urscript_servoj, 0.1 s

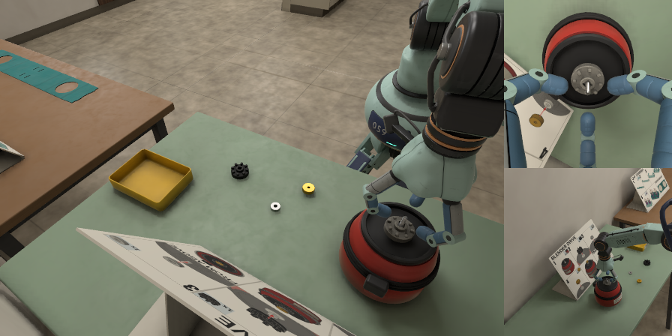R joints -33 29 76 -6 67 -100, 472 303 152, 0 0 -100, -71 71 0, 47, tips 0 -32 133, 27 15 133, -27 15 133. Torso joints 235. Camera 804 402 537, -37 -60 -71, -83 56 -4
servoj([-0.5740, 0.5081, 1.3202, -0.1001, 1.1747, -1.7519])
rq_move(171)
set_thumb([0.000, -0.032, 0.133])
set_index([0.027, 0.015, 0.133])
set_middle([-0.027, 0.015, 0.133])
set_torso([0.235])

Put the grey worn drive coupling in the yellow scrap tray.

servoj([-0.5715, 0.5158, 1.3393, -0.0993, 1.1455, -1.7522])
set_index([0.028, 0.015, 0.133])
